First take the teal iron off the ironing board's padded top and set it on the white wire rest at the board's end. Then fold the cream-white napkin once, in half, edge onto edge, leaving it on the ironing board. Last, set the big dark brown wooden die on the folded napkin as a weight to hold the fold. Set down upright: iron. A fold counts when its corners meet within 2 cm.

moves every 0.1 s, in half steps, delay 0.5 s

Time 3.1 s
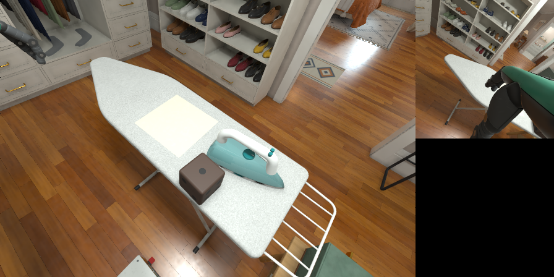C553 R374587367500600500566500575119t521486652i530630654m506630655

hold
R512500496t500506501i500494501m500494500
R531502492503500499500t500511501i500489501m500488500
R553504489503498497500t500511501i500488500m500488500
R569504484503498497500t500512500i500489500m500488500
R585506481503498497500t500512500i500489500m500488500
R593508478504498495500t500512500i500488500m500488500
R597508477506498496500t500512500i500489500m500488500
R598506475506498496500t500511500i500490500m500489500
R600506476505498493500t500506500i500497500m500498500
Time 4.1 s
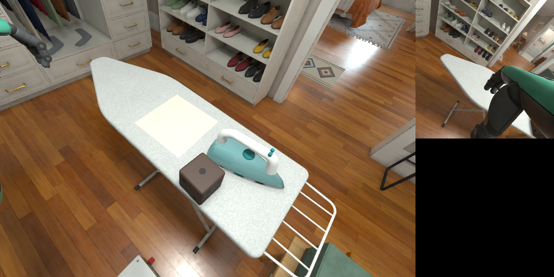C553 R383588365501600502565498576099t522498653i530617655m506618654

R599508478505498493500t500499500i500498500m500499500
R599508478505500493500t500502500i500498500m500498500
R600508476504500495500t500507499i500494499m500495499
R598508475504498495500t500502500i500498500m500498500
R597506477505498493500t500505500i500497500m500498500
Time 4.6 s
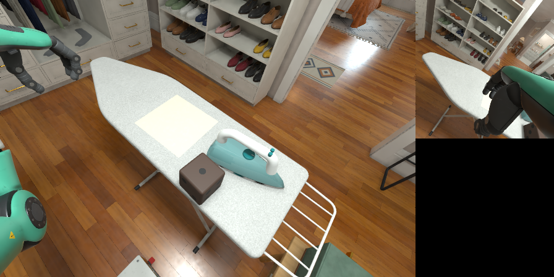C553 R409590359504600508563492577063t521516653i530599655m506600655

R599506478506498494500t500498500i500502500m500500501
R599508478506498496500
R600508476504498495500i500502500m500501500
R598506475505498493500
R600506476506498494500
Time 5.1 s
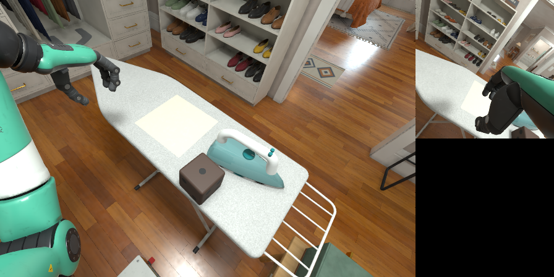C553 R435592353508599512562486578055t522521653i530595654m506597654

R599508478506498496500
R597508477506500496500
R598508475506500494500
R598508475506498494500
R600506476506498496500
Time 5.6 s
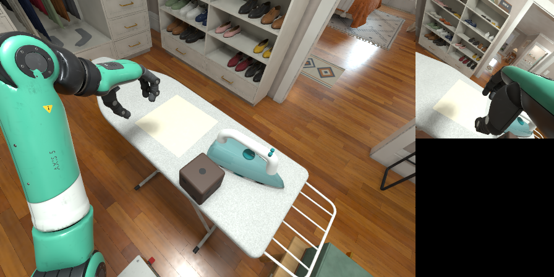C553 R465594346512598518558478578058t521519653i530597654m506597655

R599506478506498496500
R600508476506498494500
R598508475506500494500
R598506475506500494500
R597508477506498496500
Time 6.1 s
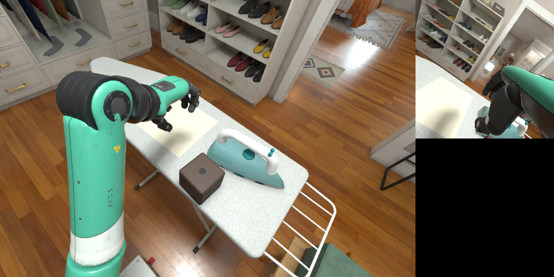C553 R490596340516596523556472578058t521519653i530597654m506598655

R597508477506498496500
R590506479506500494500
R576504483504500495500
R558504485503500497500
R542504489503500497500
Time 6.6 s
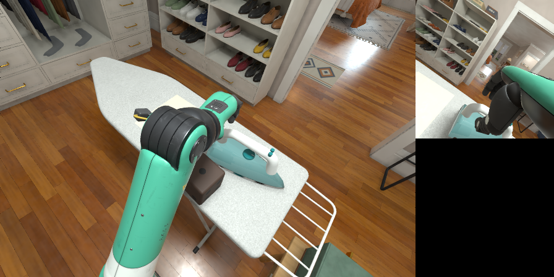C553 R521598333519594529553465577058t521519653i530597654m506598655

R524502493
hold
hold
hold
R500500500
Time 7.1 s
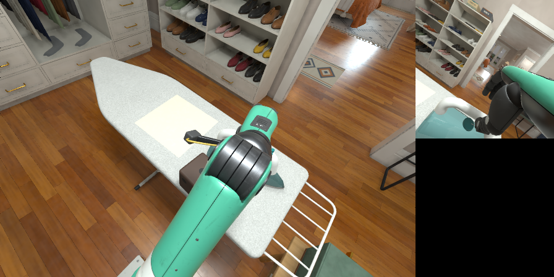C553 R542599328521592534550460577058t521519653i530597654m506598655

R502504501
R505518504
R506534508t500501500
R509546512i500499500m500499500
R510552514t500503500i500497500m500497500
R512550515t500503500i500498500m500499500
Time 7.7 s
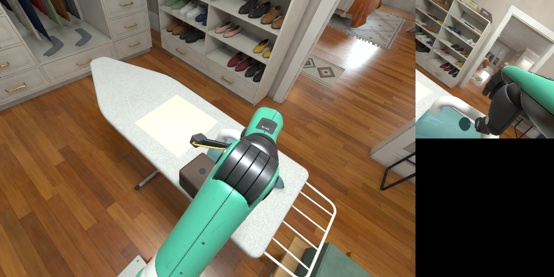C553 R544599327522591534550459576058t521519653i530597654m506598655

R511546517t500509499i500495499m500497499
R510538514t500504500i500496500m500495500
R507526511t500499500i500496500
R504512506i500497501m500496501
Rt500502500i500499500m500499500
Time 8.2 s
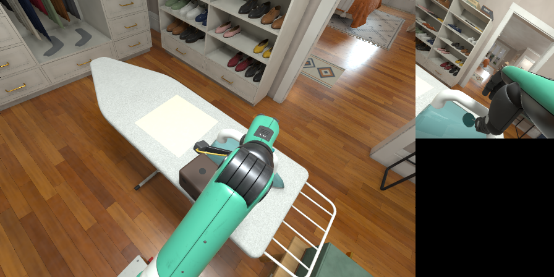C553 R546609330522592534550460577056t522520653i530596654m506597655

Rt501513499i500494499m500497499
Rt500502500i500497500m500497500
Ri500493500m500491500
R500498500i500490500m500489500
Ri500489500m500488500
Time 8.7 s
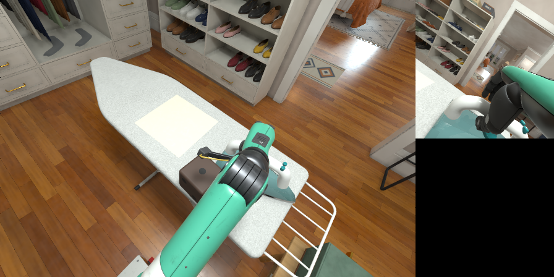C553 R548618333522591534550460576049t521521653i530590654m506591655

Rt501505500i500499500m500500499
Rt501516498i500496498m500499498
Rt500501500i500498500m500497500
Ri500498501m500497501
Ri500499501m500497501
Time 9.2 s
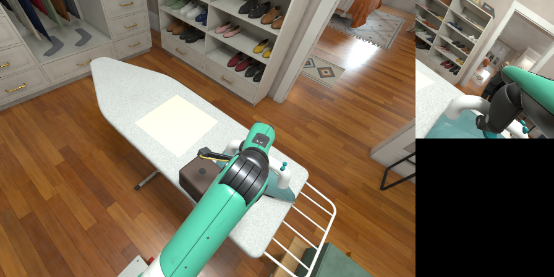C553 R548618333522591534550459576038t521524653i530582654m506582654

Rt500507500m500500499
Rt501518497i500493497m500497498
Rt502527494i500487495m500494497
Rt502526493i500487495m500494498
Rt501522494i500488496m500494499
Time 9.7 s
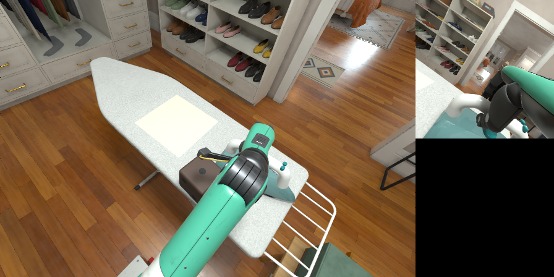C553 R548619333522591534550459576027t522528653i530575654m506576654

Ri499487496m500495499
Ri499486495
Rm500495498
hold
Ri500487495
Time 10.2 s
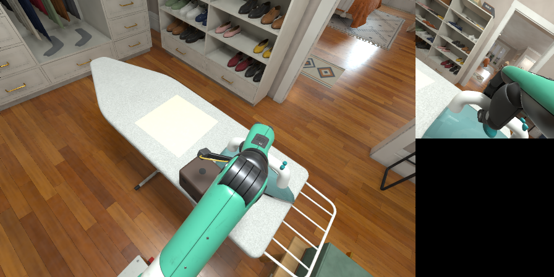C553 R548619333522591534550460576013t522537652i530570652m506571652

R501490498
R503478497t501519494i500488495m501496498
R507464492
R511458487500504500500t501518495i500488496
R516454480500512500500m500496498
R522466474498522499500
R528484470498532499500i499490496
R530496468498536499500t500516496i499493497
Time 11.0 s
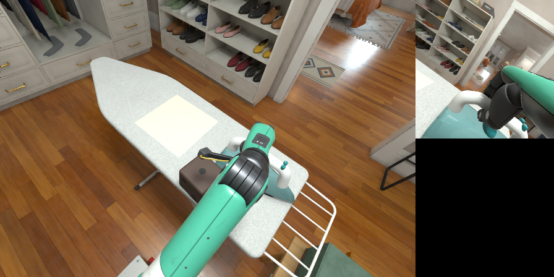C553 R549618333522591534550459576012t522537652i529570653m506570653

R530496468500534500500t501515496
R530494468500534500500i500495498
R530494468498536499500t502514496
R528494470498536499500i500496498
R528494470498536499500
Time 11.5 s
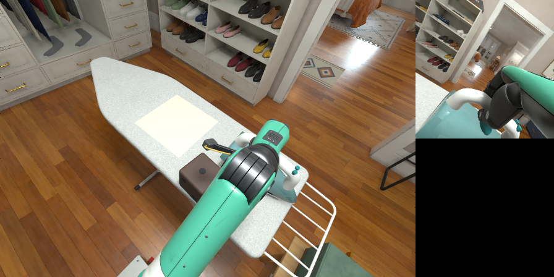C553 R555610327527591530562459567010t522538652i530567652m506571653

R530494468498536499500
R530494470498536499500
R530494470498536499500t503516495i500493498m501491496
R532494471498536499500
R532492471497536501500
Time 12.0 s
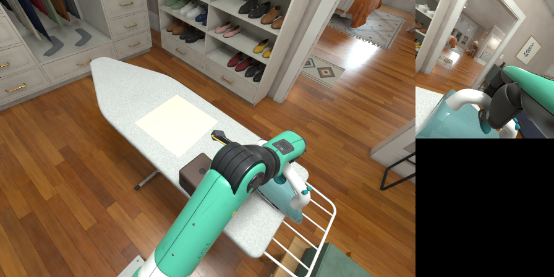C553 R564610318535591520580459543011t521538652i529566652m506572654

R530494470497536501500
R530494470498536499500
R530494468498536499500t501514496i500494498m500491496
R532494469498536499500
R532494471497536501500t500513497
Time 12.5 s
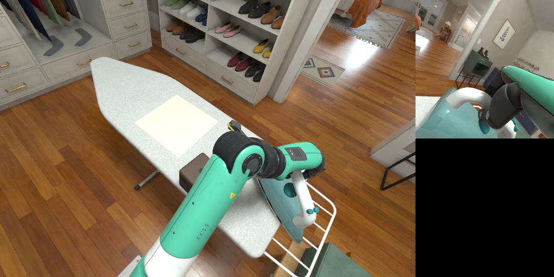C553 R573610309540591507590459514010t522539652i529566652m506571654

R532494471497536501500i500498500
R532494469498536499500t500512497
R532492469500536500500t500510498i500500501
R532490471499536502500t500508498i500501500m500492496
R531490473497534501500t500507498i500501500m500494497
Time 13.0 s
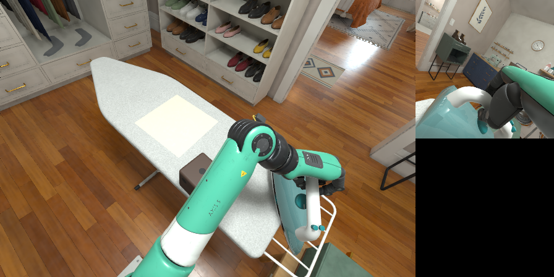C553 R581610301540591495590459486008t523539652i530565652m507571654

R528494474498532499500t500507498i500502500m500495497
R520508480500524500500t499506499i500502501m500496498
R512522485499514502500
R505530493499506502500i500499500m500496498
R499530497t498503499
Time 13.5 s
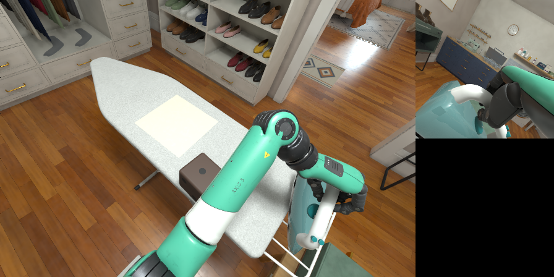C553 R591611291535591480579460453009t523538653i530565653m506569654

R498518499t498503499i500497499m500496499
R498508499t498502500i500499500m500497500
Rt498501500m500498500
Ri500501501m500499500
R498502499t499500500i500502501m500501500
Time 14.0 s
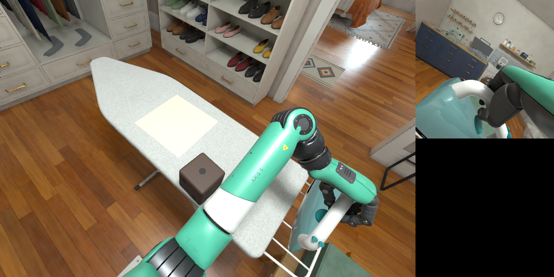C553 R596614286531591473568459439006t523541652i530567653m506567652

R499494502
R502486505t499499500i500502500
R507476509
R509466512m500499500
R506456508m500499500
R503452503t499508498i500499500
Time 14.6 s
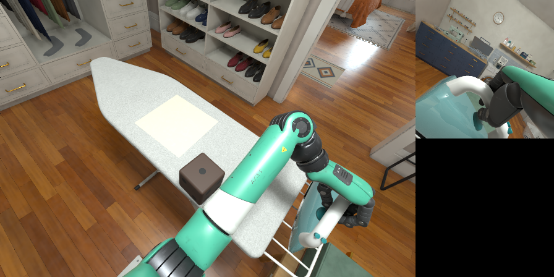C553 R596616286531591473568459439006t522540653i530566654m506566653

R502452501t498512498
R502456501i500494498
R501468498t499515497i500493498m500498499
R501490498t500506500i500505500m500505500
R500498500i500506501
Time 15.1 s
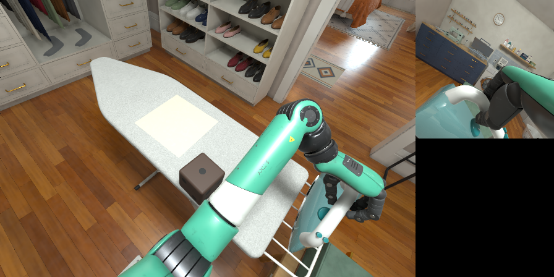C553 R598609288531591473568459439022t523528655i530571655m506571655

hold
R500500500
hold
R501502503t500497500i500503500m500503500
R501508509500504500500t500491500i500509500m500509500
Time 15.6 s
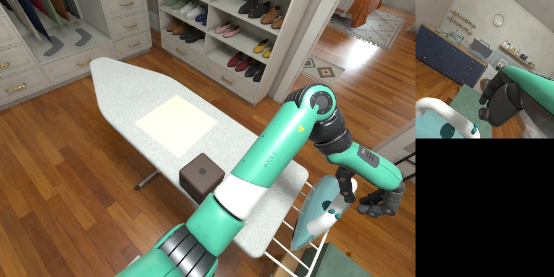C553 R599600288531591473568459439006t521542652i530568654m506569654

R502514518500506500500t500486500i500514500m500514500
R504518525500506500500t501483500i500517500m500515500
R505522527500508500500t500485500i500515500m500515500
R504522529500508500500i500509500
R503522527500508500500m500505500
R505518523502506501500
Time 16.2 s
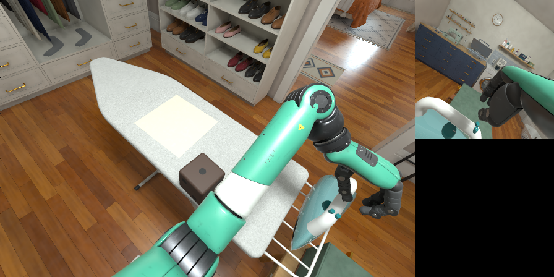C553 R599601289530591473567459438022t521537653i530579655m506579654

R504514518502504501500
R502506511
R501502504500500500500
hold
hold
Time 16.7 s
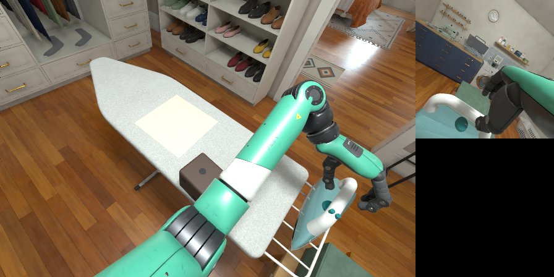C553 R600607296528591470563459434055t521520653i530596655m506596654

R505518493
R509538486t501502500i500498500m500498500
R512548483
R515548482t500504500i500497500m500498500
R514542484t500505500i500495500m500495500
R510532489i500495500
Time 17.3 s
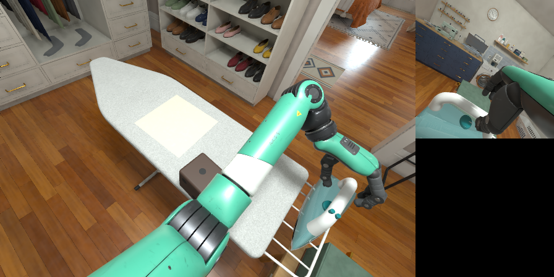C553 R601609299527591470561459432056t521520653i530596655m506596654

R504518495500498500500t500504500i500496500m500495500
Rm500499500
Rt500509499i500494499m500498500
Rt500503500i500497500m500496500
Rt500507500i500492500m500491500
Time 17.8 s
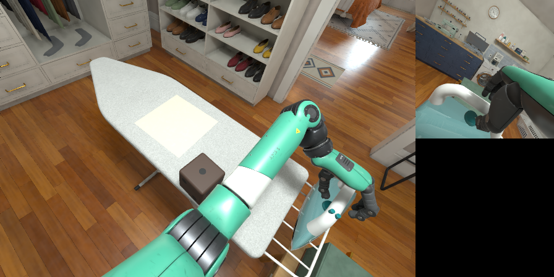C553 R604620295527591470561459432051t521523653i530593655m506594654

Rt500509500i500489500m500488500
Rt500511500i500489500m500488500
Rt500502499i500498499m500500499
Rt501511496i500494497m500499498
Rt502520493i499488495m500496497
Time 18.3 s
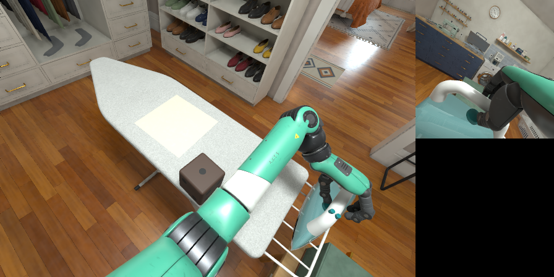C553 R605623294528591470562459433035t522532653i530585654m506588654

Rt502522492i499486495m500493497
Rt502522493i499485495m501492497
Ri500485495
hold
Rm500493498
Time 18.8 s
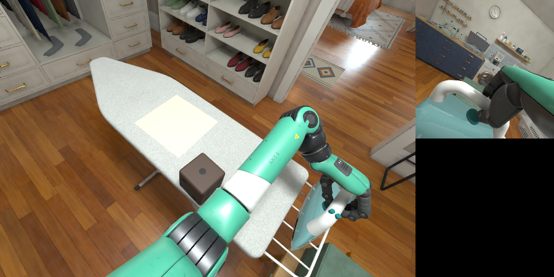C553 R605623294527591470562459433022t522537653i530579654m506580654

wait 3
R499494502
R499490502
hold
hold
R499486502
R499482502
R499478502
R500478500
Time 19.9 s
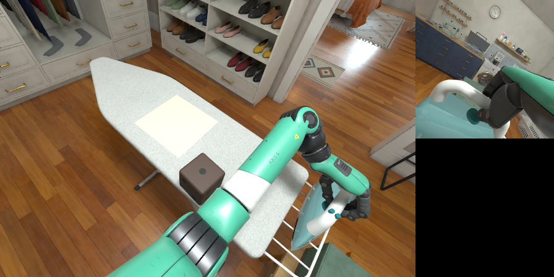C553 R605623294527591470562459433019t522539652i530577654m506578654

R498478499
R498480499
R497478501
hold
hold
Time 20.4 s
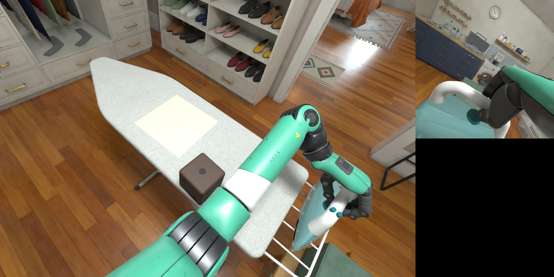C553 R605621294527591470562459433019t522538653i530577654m506578654

hold
R499492502
hold
R494492498
R488492492500496500500
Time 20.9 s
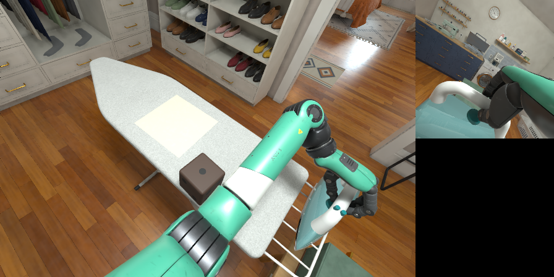C553 R605618294527591470562459433019t522538653i530577654m506578654

R480492484500494500500
R472492477501492498500
R471494475500492500500
R474498478500492500500
R482502485500494500500
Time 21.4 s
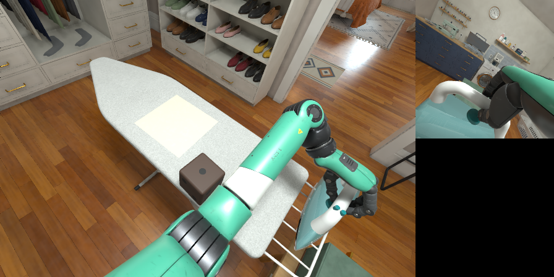C553 R604618294527591470562459433019t522538653i530577654m506578654

R490508492
R496510499
R498510499
R497504501
R497498501
